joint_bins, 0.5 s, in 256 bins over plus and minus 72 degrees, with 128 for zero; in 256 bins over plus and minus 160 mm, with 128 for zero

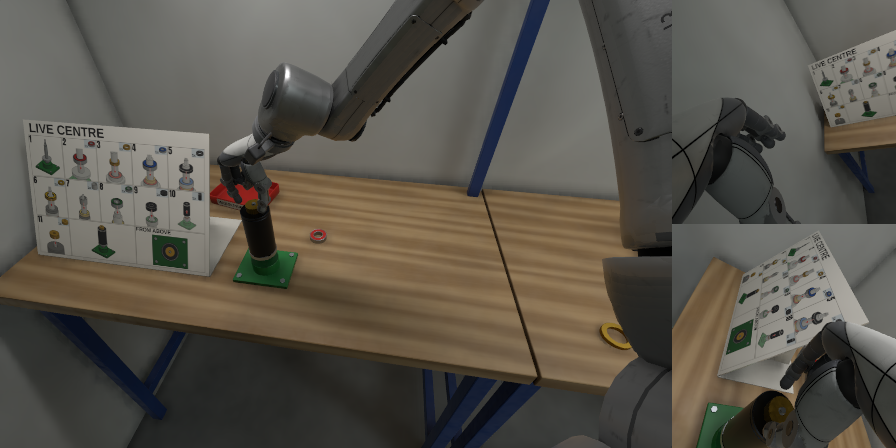R joints 129 43 -145 108 7 0 132, 634 -39 192, 0 2 -100, 77 64 1, 24, tips 14 23 134, 16 78 135, 7 47 80, -11 44 71. L joints 14 108 32 104 106 -94 26, 459 525 500, 0 0 -100, -100 0 0, 104, tips 9 10 133, 25 -112 135, 7 -113 135, -11 -113 131. Torso joints 712. Base. Head -20 41. Camera 132 -25 559, 70 -26 -66, -34 -94 0

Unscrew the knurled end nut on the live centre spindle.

129 128 136 142 182 102 93 57 128 128 128 128 128 128 128 128 128 128 128 128 128 127 128 128 128 127 128 255 128 128 128 128 128 128 128 128 128 128 128 128 128 128 128 128 128 128
